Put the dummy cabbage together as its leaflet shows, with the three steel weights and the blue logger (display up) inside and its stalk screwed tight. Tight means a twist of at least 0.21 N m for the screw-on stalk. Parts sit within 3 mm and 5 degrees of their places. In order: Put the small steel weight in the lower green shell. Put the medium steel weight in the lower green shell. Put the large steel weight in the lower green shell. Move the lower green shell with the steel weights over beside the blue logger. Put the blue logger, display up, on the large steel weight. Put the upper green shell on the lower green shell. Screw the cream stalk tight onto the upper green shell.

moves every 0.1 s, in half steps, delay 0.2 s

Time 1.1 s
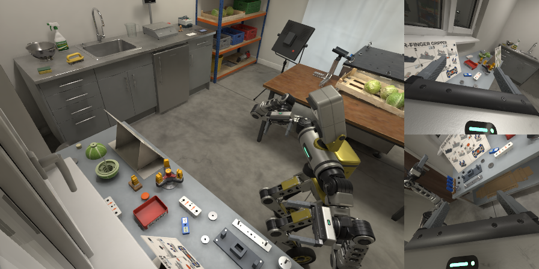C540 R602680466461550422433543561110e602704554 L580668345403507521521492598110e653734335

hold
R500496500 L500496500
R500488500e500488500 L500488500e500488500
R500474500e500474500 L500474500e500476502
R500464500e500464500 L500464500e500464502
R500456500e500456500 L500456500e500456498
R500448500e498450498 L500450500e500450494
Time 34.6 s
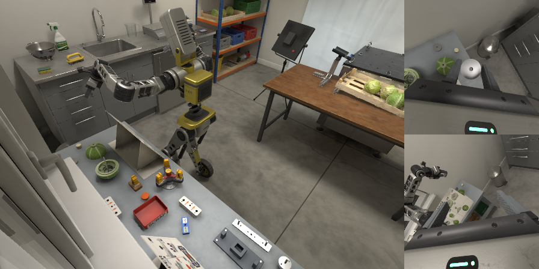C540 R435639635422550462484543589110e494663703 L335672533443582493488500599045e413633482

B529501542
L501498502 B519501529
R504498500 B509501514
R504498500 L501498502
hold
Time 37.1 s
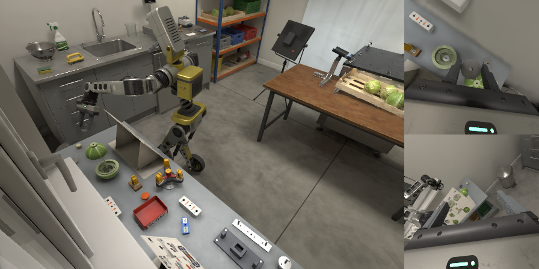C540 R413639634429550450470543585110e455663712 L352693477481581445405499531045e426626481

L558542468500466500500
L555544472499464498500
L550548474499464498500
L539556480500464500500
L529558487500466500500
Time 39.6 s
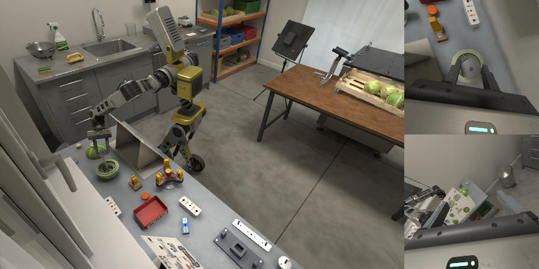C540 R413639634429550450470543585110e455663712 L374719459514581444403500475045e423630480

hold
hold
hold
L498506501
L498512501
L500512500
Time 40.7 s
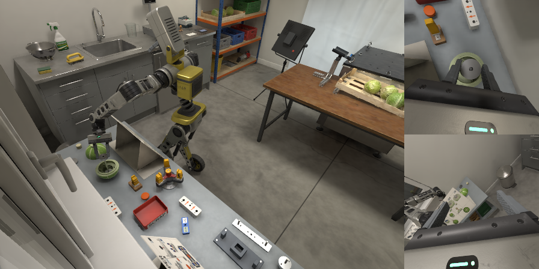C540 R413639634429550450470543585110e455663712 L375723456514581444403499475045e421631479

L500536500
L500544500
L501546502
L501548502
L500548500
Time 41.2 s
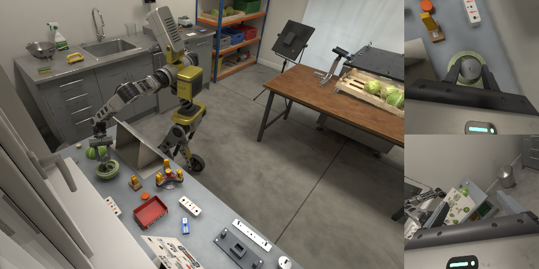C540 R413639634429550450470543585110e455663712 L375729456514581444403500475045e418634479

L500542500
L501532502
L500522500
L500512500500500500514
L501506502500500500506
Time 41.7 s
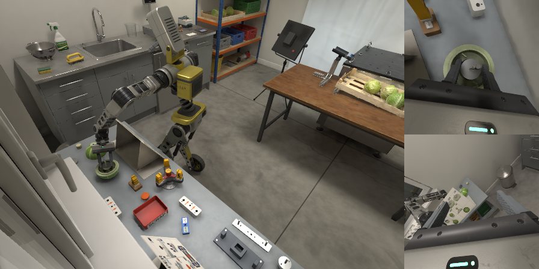C540 R413639634429550450470543585110e455663712 L375742456514581444403499475045e411641479

L500504500
hold
hold
hold
hold
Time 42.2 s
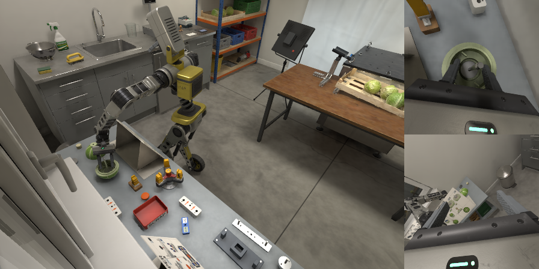C540 R413639634429550450470543585110e455663712 L375744456514581444403499475051e410642479

hold
L500476504
L498452510
L491438531
L483438549
L473454548502504499500e510500497
L466474535502512499500
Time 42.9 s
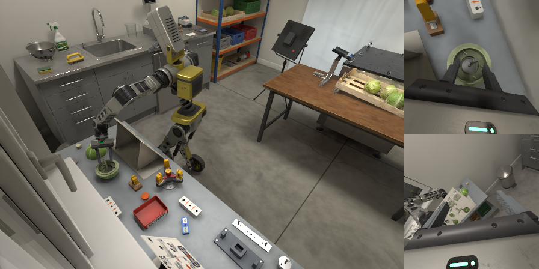C540 R413639634429550450470543585110e455663712 L373733461514581443403499475051e414637479

L456492525499524498500
L447502516499534498500
L442510510500536500500
L440514506501536502508
L438514507500538500500
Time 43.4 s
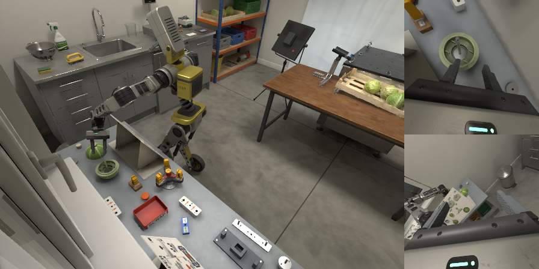C540 R413639634429550450470543585110e455663712 L360729469501581442400500499051e412640479

L438514507500538500500
L440516506500538500500
L440514506500536500500
L439514509500536500500
L439514509501538502508
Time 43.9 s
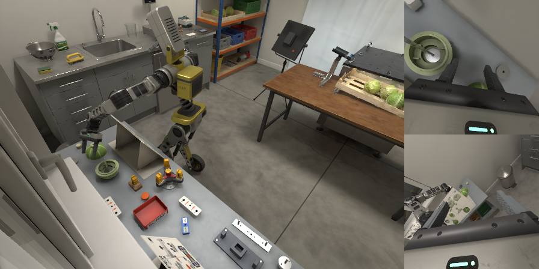C540 R413639634429550450470543585110e455663712 L345733470483582445405501531059e408644480

L439514509501538502500
L439514509500538500505
L440514511500536500500
L442514510500536500500
L442516510501538502500
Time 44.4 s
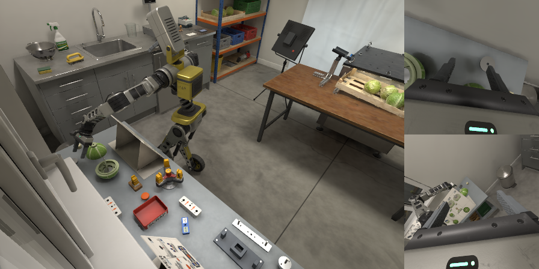C540 R413639634429550450470543585110e455663712 L326737473463582456424501565072e402650481

L445518510501536502500
L454522510500532500500
L465524507500528500500
L481514503500516500500
hold
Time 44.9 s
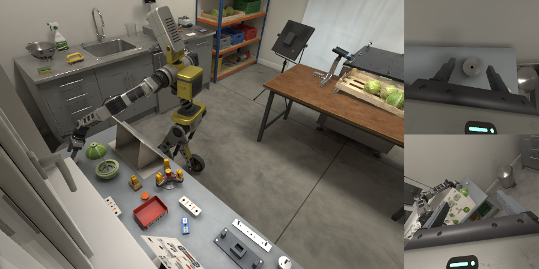C540 R413639634429550450470543585110e455663712 L313742476452582469447501584072e398655483

hold
hold
L498516501
L498534501500502500500
L497544499
L497544499
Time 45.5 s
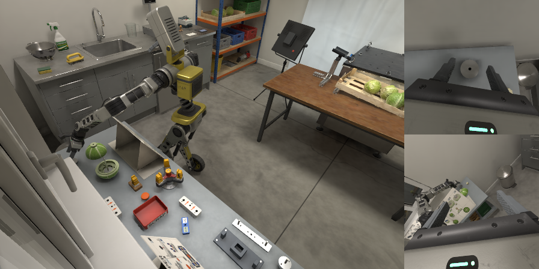C540 R413639634429550450470543585110e455663712 L312744476450582471450501587072e397657483

L498538501501500502500
L500530500
L500518500
L500510500500500500460
L500506500500500500460
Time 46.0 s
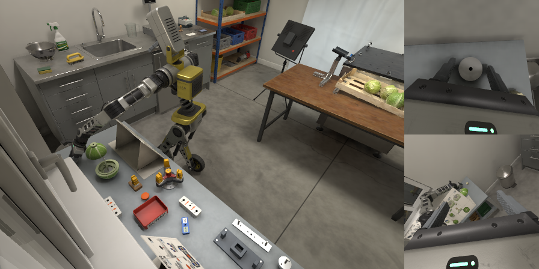C540 R413639634429550450470543585110e455663712 L311756476450582472451500587072e393664486

L500504500500500500460
L500504500500500500490
L500504500500500500490
L500504500502500499490
hold
hold
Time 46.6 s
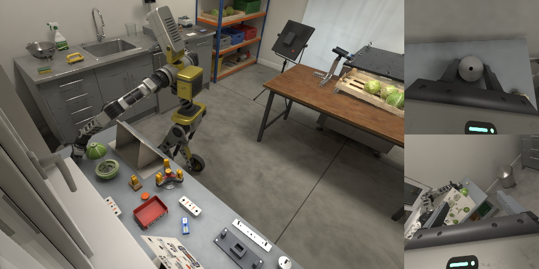C540 R413639634429550450470543585110e455663712 L311756476450582472451500587055e393665486

L500504500500500500500
hold
hold
L502480499
L508456498500496500500
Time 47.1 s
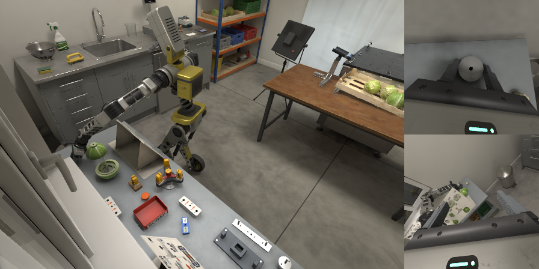C540 R413639634429550450470543585110e455663712 L311756476450582472451500587055e393665486

L526440493500478500500
L546442490500460500500
L561446487500450500500
L567450486500446500500
L570452487500444500500
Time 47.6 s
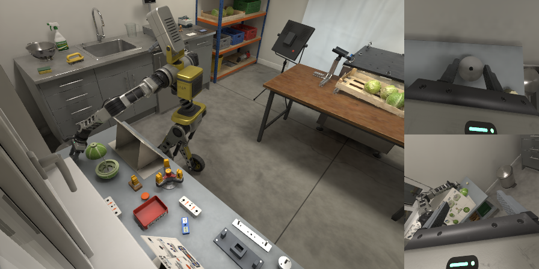C540 R413639634429550450470543585110e455663712 L317746475455582464438500578055e397656483

L571452486500444500500e529474490
L572452488500444500500
L573454489500444500500
L571452490499444498500
L571452490499444498500
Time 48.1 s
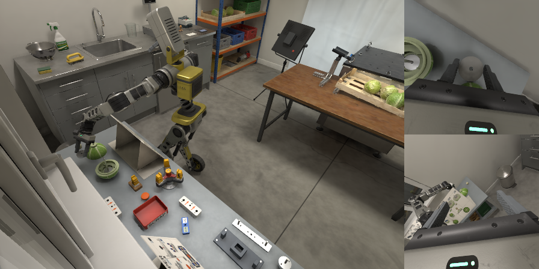C540 R413639634429550450470543585110e454664712 L336733471478582447407499537055e405648480

L573452489500444500500
L572454492500444500500
L571460493500444500500
L569470494500446500500
L556490496499454498500
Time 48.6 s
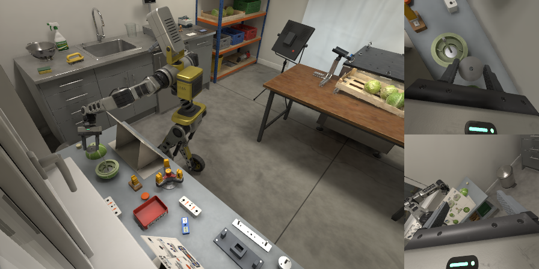C540 R413639634429550450470543585110e454664712 L358719468511582444402499480055e413639479

L541508497499466498500e504508495
L520510499500482500500e503508496
L504502500500494500500
hold
hold
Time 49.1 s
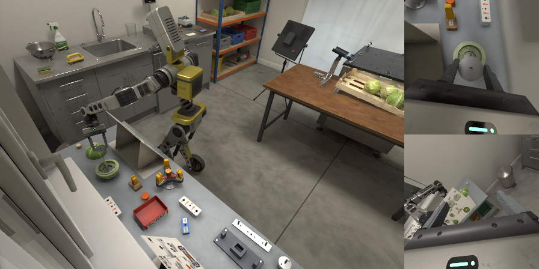C540 R413639634429550450470543585110e455663712 L369718467528582450413499451055e415639478

L509502486
L517504471
L522504464
L521504462
L518504468
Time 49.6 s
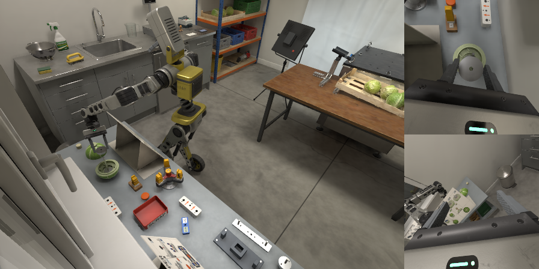C540 R413639634429550450470543585110e454663712 L371719464528582450413500451055e416638478

L514504475
L508502485
hold
hold
hold
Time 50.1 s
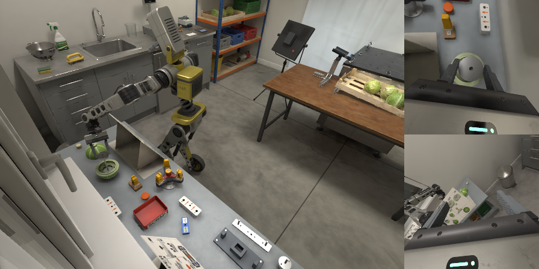C540 R413639634429550450470543585110e454663712 L375720456528582450413500451055e419635479

L501502502
L501508502
L498510501
L498510501
hold
hold
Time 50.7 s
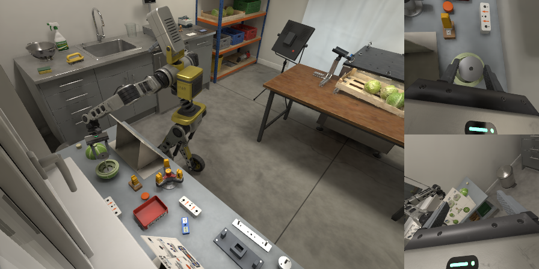C540 R413639634429550450470543585110e454663712 L375721457528582450413500451055e419636479

hold
L500518500
L500538500
L500546500
L501548502
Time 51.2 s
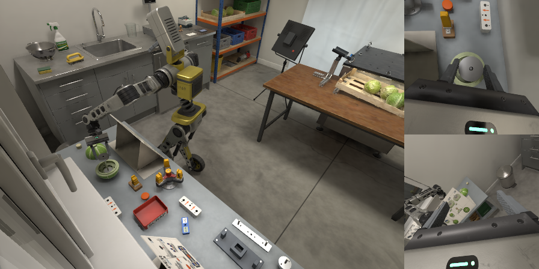C540 R413639634429550450470543585110e455663712 L375725457528582450413500451055e416638478

L500550500
L500550500
L500542500
L501534502
L501522502
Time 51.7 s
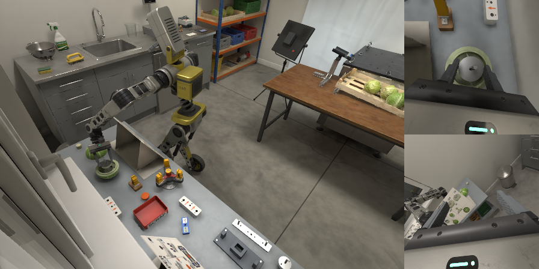C540 R413639634429550450470543585110e455663712 L375738456528582450413500451055e411643479

L500512500500500500514
L500506500500500500506
L500504500
hold
hold
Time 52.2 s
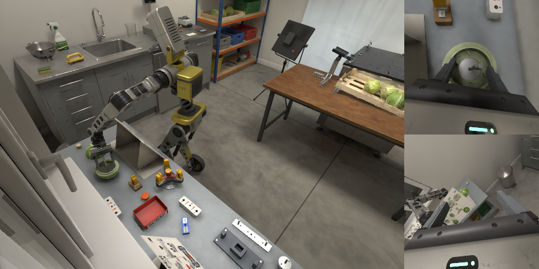C540 R413639634429550450470543585110e455663712 L375744456528582450413500451061e408646479

hold
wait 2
L499480503
L496460506
L489450519e522484495
L482446532e518492495
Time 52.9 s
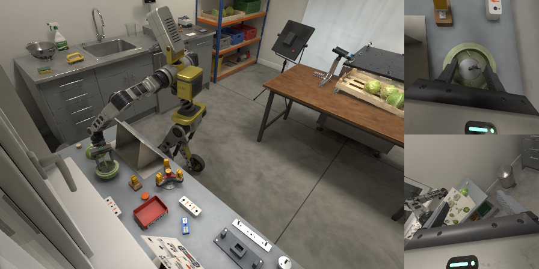C540 R413639634429550450470543585110e454663712 L375740457528582450413500451061e410644479

L475442542
L474442545500500500475
L480444535
L487452523
L493478513
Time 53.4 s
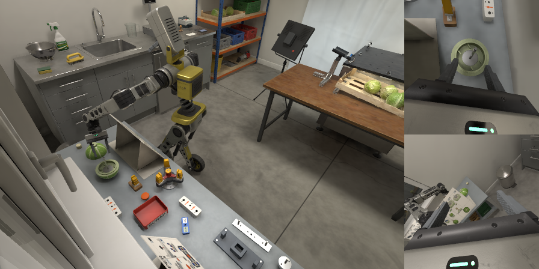C540 R413639634429550450470543585110e455663712 L369724467528582450413499451036e413641478

L497504504502500499500
L498510501
L500504500
hold
hold
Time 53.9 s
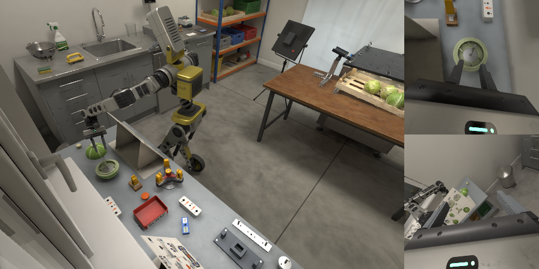C540 R413639634429550450470543585110e455663712 L368722469528582451413500451036e413642478

L506514490
L511528478
L517536471
L519540468497500499490
L520538465
L520536465
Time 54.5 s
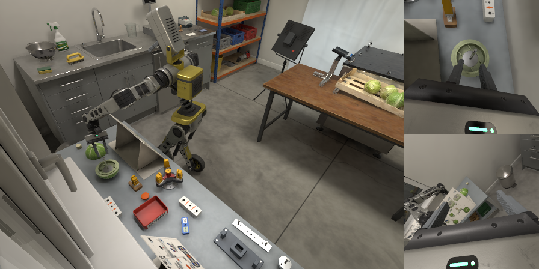C540 R413639634429550450470543585110e455663712 L371728464528582450413500451036e413641479

L518530470
L512522480
L507512487
L504506494501500502474
L503504496
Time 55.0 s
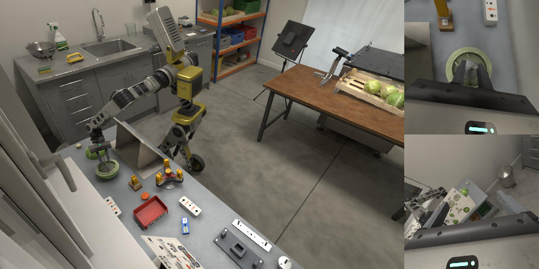C540 R413639634429550450470543585110e455663712 L375737456529581449413500451026e412642479

L503502496
hold
hold
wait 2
L500480500
L494458505499504498500
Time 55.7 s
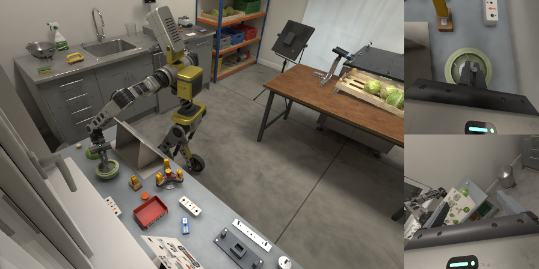C540 R413639634429550450470543585110e455663712 L376737455528582450413500451008e412642479

L478442518500518500500e528480497
L463438533500532500500
L452440543498540501500
L450446546498544501500
L448450547500546500500
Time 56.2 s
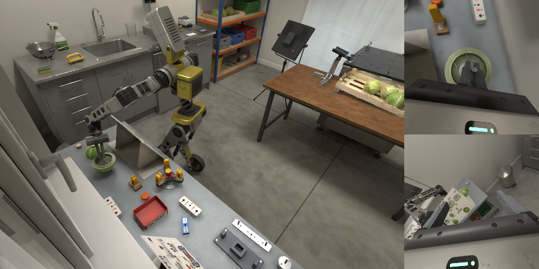C540 R413639634429550450470543585110e455663712 L369724462517582445404500470008e417637478

L449450549500546500500
L447450550500544500500
L447450550500544500500
L448450552501544502500
L448450552501544502500
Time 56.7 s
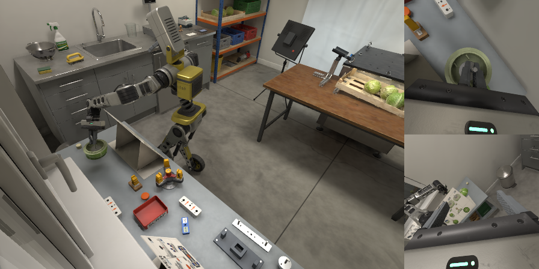C540 R413639634429550450470543585110e455663712 L354711475493582443401501514008e417636479

L448450552500546500500e496512497
L449450553500546500500
L449450553501544502500
L449450553499544503500
L449448553499546503500
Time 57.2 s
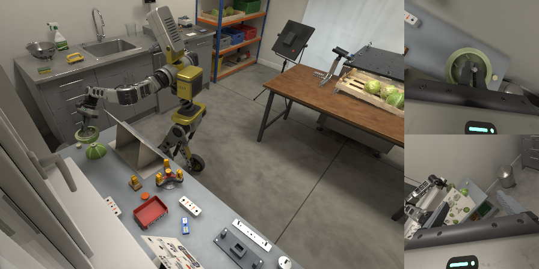C540 R413639634429550450470543585110e455663712 L340698490469582452416500554008e416638478

L450450555500546500500
L450450555500544500500
L450450555501544502500
L451456554501544502500
L457468551499542503500
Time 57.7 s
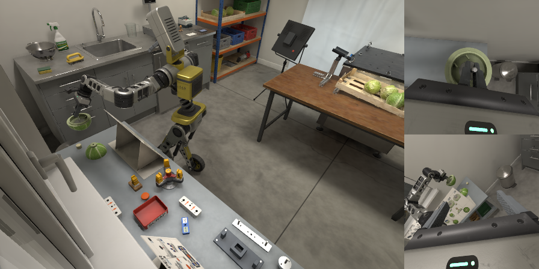C540 R413639634429550450470543585110e455663712 L325685505452582470446500584008e410642479

L466490542498536501500
L477506530500526500500
L489506514500514500500
L498500505
hold
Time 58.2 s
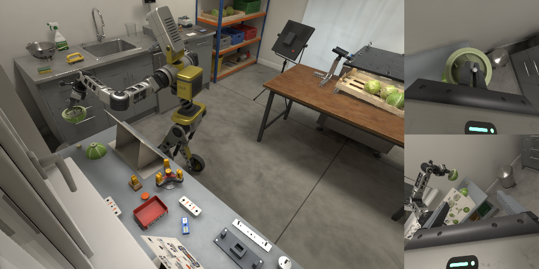C540 R413639634429550450470543585110e455663712 L317683514445582484472500596008e405646480

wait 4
L504494500
hold
hold
hold
B498500496
B492500486
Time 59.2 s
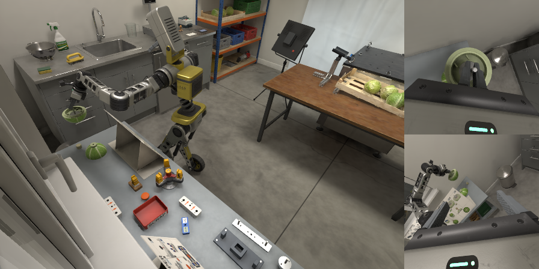C540 R413639634429550450470543585110e455663712 L317683514445582484473500596008e405646480

B485500471
L504494503 B478501456
L502494503 B472502445
R503500501 L501496502 B468502437
B466502432
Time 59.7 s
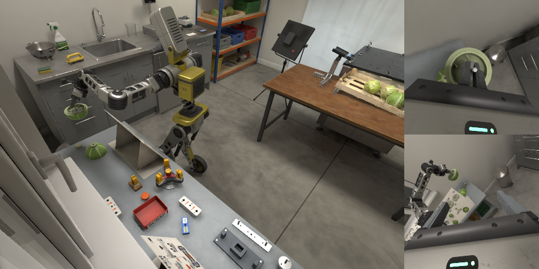C540 R422639636425550456477543587110e470663710 L316683525444582489481500598008e401646483

B466502430
L501496502 B467502432
B469502438
B474502448
L501496498 B480501460
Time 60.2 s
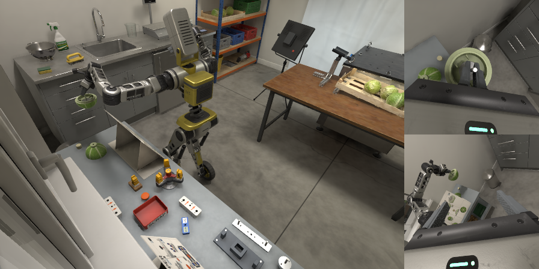C540 R453639636416550478502543590110e523664692 L320683559443582505509500600008e389647497

L501496498 B487500474
L501496498 B495500489
L501496496 B500500501
R497500500 B501500508
B500500513
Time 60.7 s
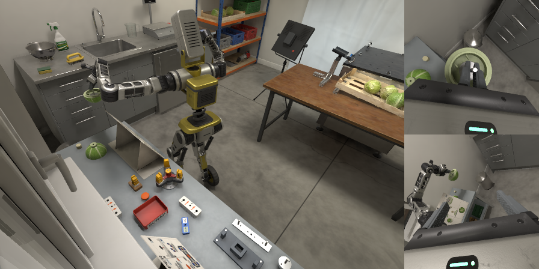C540 R465639633414550488512543589110e537664684 L325682571444582511520500598008e387646501

B500500517
B500500522
B500500527
L501496498 B500500532
B500500537
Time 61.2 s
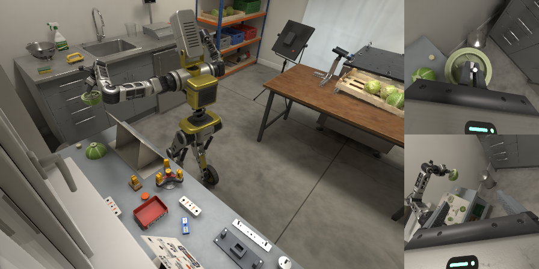C540 R460639632415550483507543590110e530663686 L324683561443582508514500599008e391646495

B500500542
B500500546
B500500551
B500500555
L502496499 B500500559
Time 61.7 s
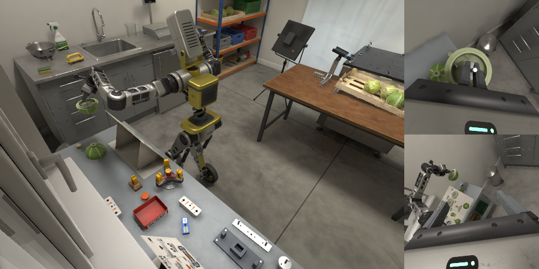C540 R450639625419550469492543590110e507663690 L328683532443582498497500600008e407646476

R500500500 B500500562
B500500565
B500500569
L503494501500498500500 B500500572
B500500574
